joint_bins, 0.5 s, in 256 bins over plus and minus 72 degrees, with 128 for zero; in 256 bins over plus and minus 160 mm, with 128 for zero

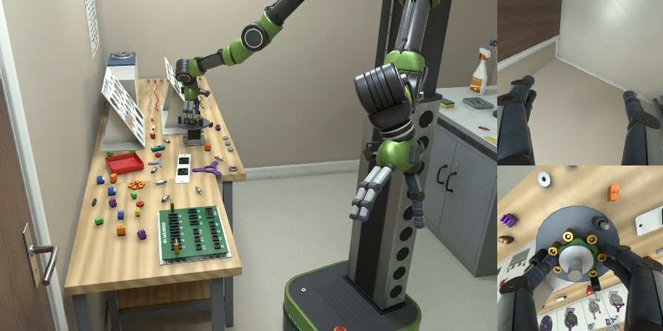R joints 43 36 33 -43 -72 -78, 439 -658 920, 0 -1 -100, 65 76 -1, 65, tips 0 -41 146, 12 40 146, -12 41 147. L joints 41 37 76 -30 -114 -46, 532 685 1184, 33 34 -88, -94 6 -33, 126, tips 0 75 145, 12 -74 147, -12 -74 147. Torso joints 843. Base. Camera 1101 1258 1654, -40 -81 -43, -90 44 1

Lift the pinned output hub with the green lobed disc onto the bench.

128 128 127 128 129 129 118 128 132 128 128 124 128 128 124 128 128 128 128 128 128 128 255 128 128 128 128 128 128 128 128 128 128 128 128 128
